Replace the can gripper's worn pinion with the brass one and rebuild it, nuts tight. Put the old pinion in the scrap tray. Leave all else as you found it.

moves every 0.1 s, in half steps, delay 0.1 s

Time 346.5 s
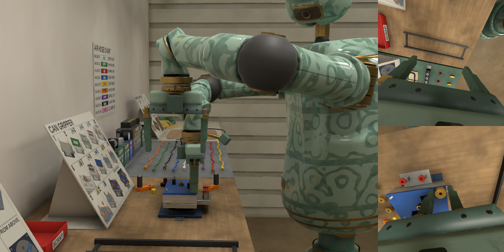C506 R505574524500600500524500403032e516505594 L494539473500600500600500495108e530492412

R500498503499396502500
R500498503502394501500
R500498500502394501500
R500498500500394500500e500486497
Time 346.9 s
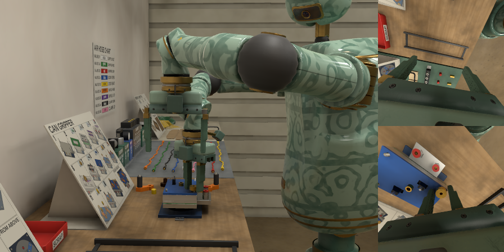C506 R505574525500600500586500450032e516499593 L494539473500600500600500495108e530492412

R502500501500394500500
R502498501500394500500
R500498500500394500500
R500498500500394500500
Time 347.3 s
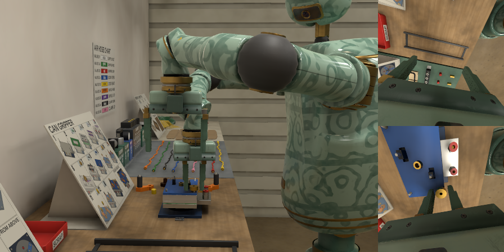C506 R505574525500600500596500528032e516496592 L494538474500600500600500495108e530492412

R500500500502394501500
R500500500502394501500
R502498501500396500500
R501498498500394500500
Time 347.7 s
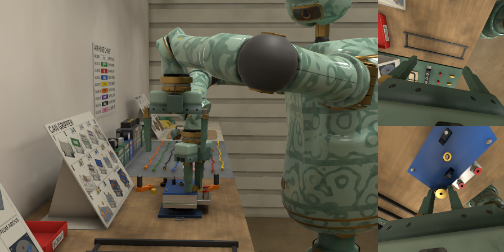C506 R505574525500600500546500589032e516492591 L494539473500600500600500495108e530492412

R500500500500394500500
R500500500502394501500
R500498500502394501500
R503498500500394500500
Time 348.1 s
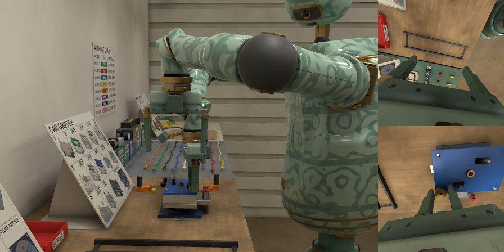C506 R504574525500600500467500595032e517489589 L494539473500600500600500495108e530492412

R503498500500402500500
R500500500502440501500
R500500500502480501500
R500498500500496500500
